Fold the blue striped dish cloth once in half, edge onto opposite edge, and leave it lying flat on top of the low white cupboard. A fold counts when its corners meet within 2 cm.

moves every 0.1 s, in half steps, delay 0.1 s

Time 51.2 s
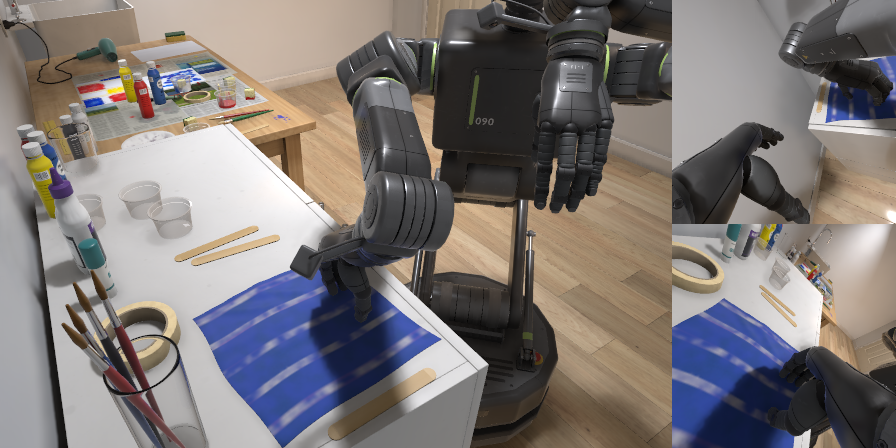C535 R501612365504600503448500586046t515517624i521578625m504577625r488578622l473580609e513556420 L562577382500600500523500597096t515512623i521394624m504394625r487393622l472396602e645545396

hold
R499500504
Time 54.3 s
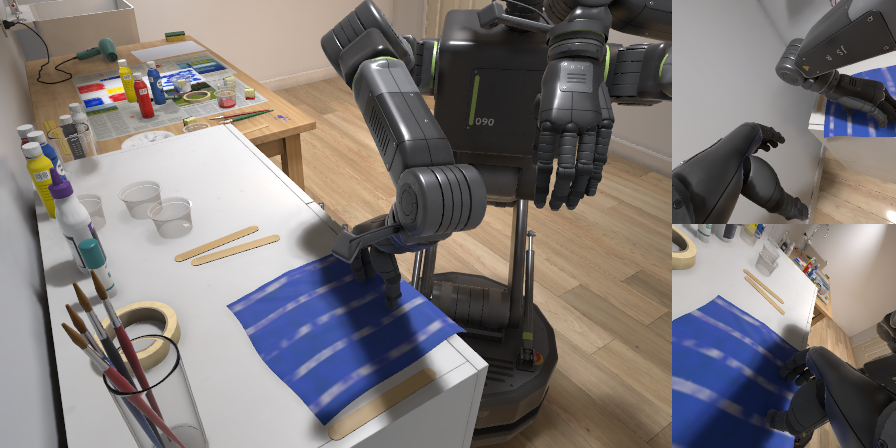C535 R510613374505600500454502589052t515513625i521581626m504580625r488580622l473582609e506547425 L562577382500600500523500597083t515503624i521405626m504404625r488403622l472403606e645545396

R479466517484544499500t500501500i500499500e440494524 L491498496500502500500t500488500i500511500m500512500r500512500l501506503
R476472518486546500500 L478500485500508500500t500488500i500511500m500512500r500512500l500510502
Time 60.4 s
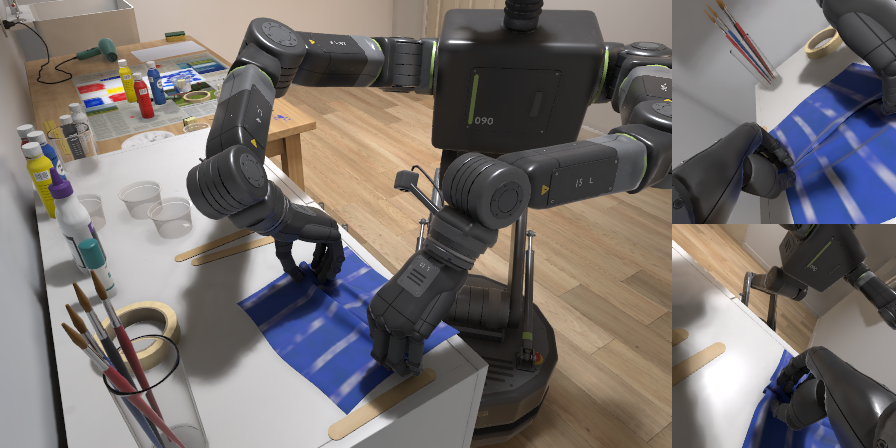C535 R486618386500600500579500561017t515528624i521562625m504558625r487551622l472555610e471555442 L515618347500600500579500561003t515465625i521447626m504446625r488446622l472447609e606574395

R501504503t500505500i500497500m500495500l500494500 Lt500494499m500505500r500506500l500504500
Rt500505500i500497500m500495500 Lt500493499i500505498m500505500r500505500
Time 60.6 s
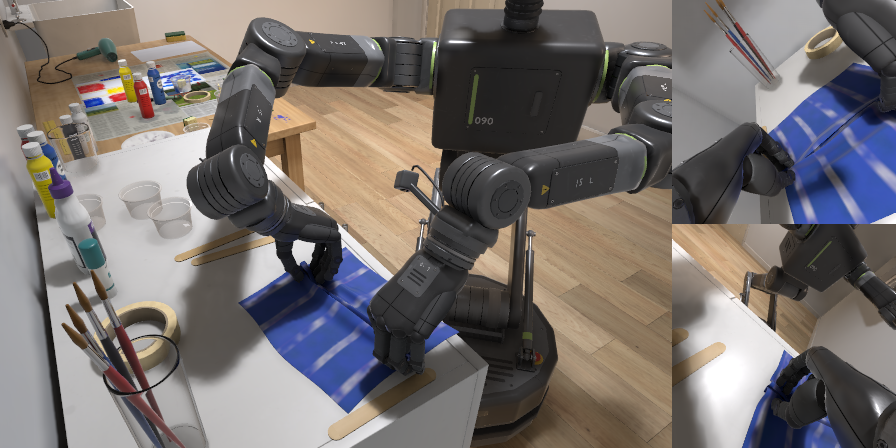C535 R486618386500600500579500561012t515531624i521560625m504555625r487548621l472552610e471555443 L515617348500600500579500561000t515464625i521449626m504449626r488450622l472450609e606574395

Rt500505500i500497501m500495500 Lt501491497i500506498m500502499
Rt501505500i500497501m500495500 Lt502478492i499512495m500504497
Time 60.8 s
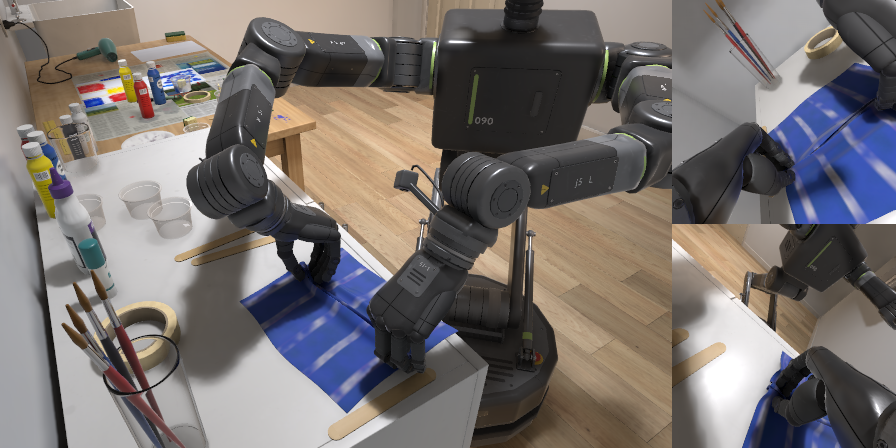C535 R486618386500600499579500561007t514533624i521558625m504552625r487547621l472550610e471555443 L515617348500600500579500561000t515464625i521450626m504450626r488452622l472451609e606574396

R502506501t501505500i500497500m500495500 Lt504467485i498518492m501508495
Rt500505500i500495500m500496500 Lt504463482i497520490m501509495
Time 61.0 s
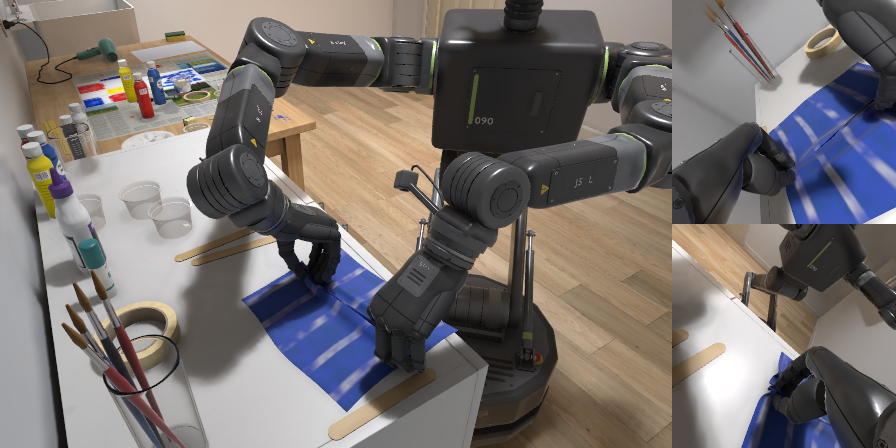C535 R486618386500600500579500561001t515536624i521555625m504549625r487547621l472550610e471555443 L515618348500600500579500561000t515463625i521450625m504451625r488453622l472451609e606574396

Rt500506500i500496500m500497500 Lt504464483i497519491
Rt500504500i500496500m500499500
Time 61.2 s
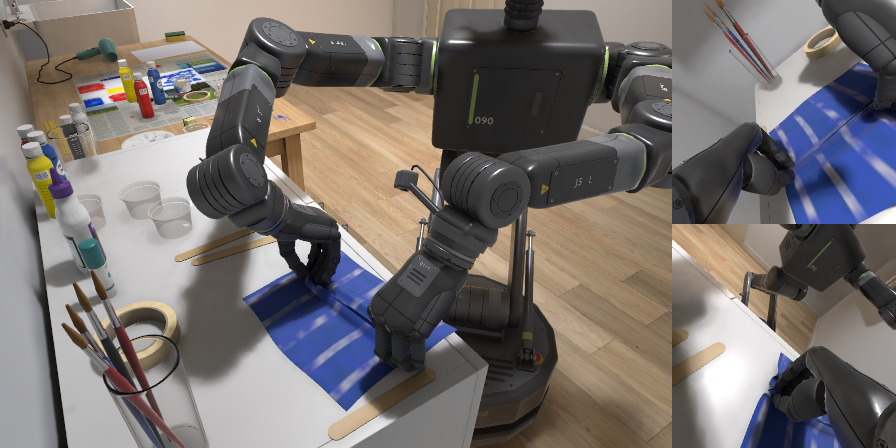C535 R486617386500600499579500561000t515536625i521553626m504549626r487547621l472550610e471555442 L515618348500600500579500561000t515462625i521449626m504450625r488453622l472451609e606574396

R502506501t500501499i500495499
Ri500494499
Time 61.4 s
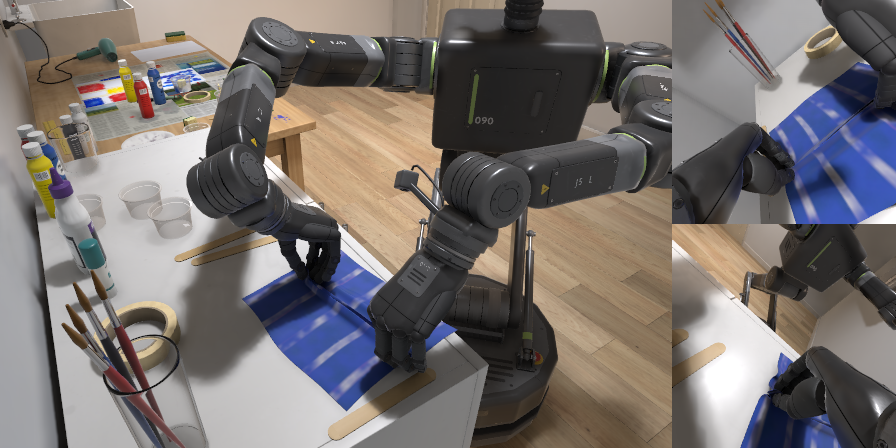C535 R486617386500600499579500561000t515536625i521552626m504549626r487547621l472550610e471555442 L515618348500600500579500561000t515462625i522449626m504450625r488453622l472451609e606574396

Rt501509498i500496499m500497499
Rt502522493i499492496m501494497
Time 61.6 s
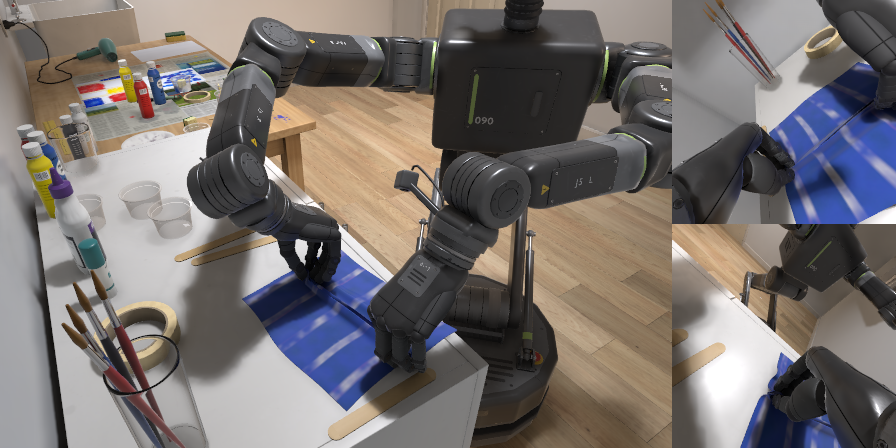C535 R486618386500600499579500561000t515536625i521551626m504548626r487547621l472550610e471555442 L515618348500600500579500561000t515462625i522449626m504450625r488453622l472451609e606574396

Rt504533486i498486493m501492495
Rt504536483i498483491m501490494
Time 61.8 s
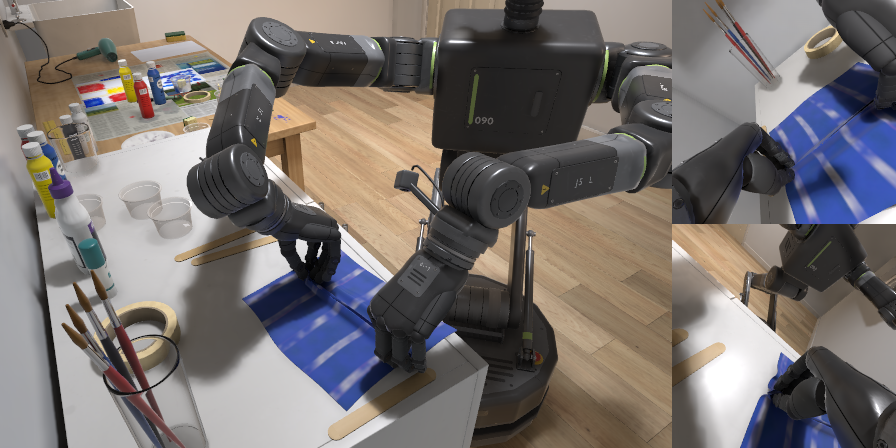C535 R486618386500600499579500561000t515538625i519553626m504549626r487547621l472550610e471555442 L515618348500600500579500561000t515462625i522449626m504450625r488453622l472451609e606574396

R501504503
hold
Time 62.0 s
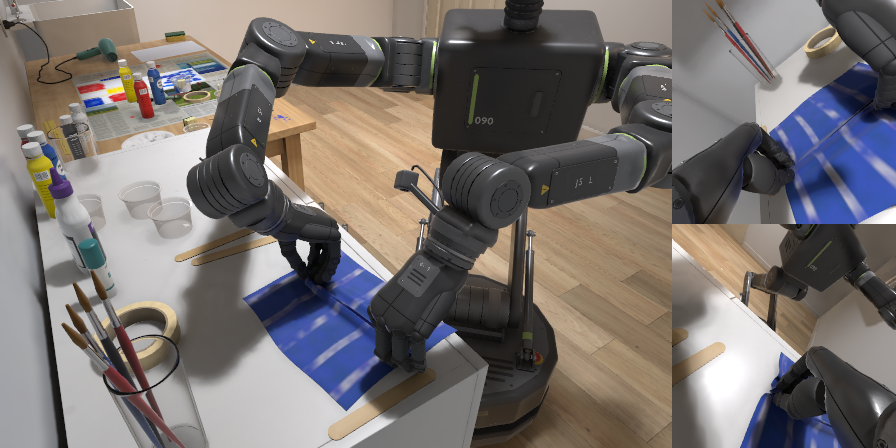C535 R486618386500600499579500561000t515539625i521552626m504549626r487547621l472550610e471555442 L515618348500600500579500561000t515462625i522449626m504450625r488453622l472451609e606574396

R501506503i498482492
Ri497483492
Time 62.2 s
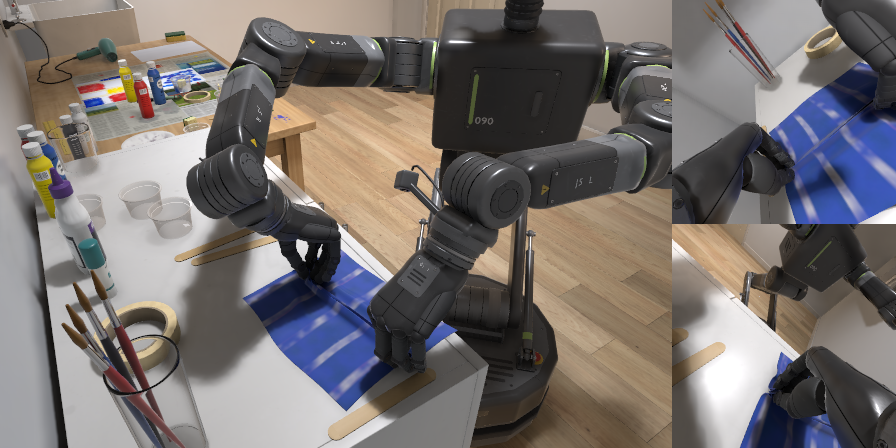C535 R486618386500600499579500561000t515539625i521552625m504549626r487547621l472550610e471555443 L515618348500600500579500561000t515462625i522449626m504450625r488453622l472451609e606574396

hold
hold
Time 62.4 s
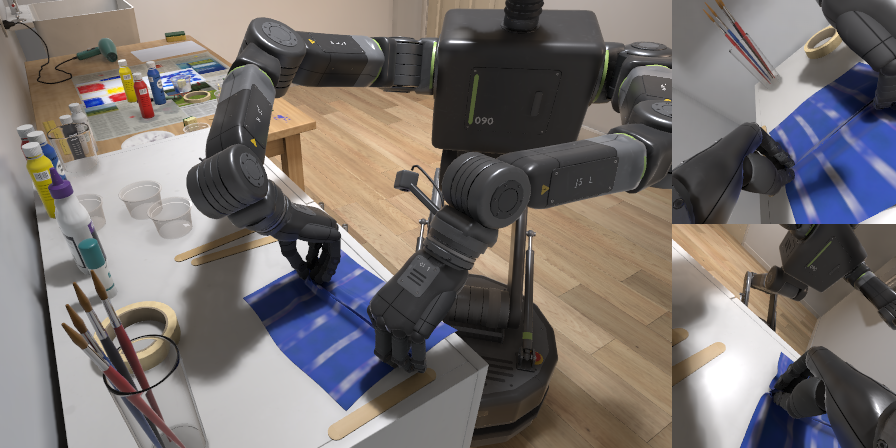C535 R486618386500600499579500561000t514539625i520552626m504549626r487547621l472550610e471555443 L515618348500600500579500561000t515462625i522449626m504450625r488453622l472451609e606574396

hold
hold
R504492505502500501500 L504494501
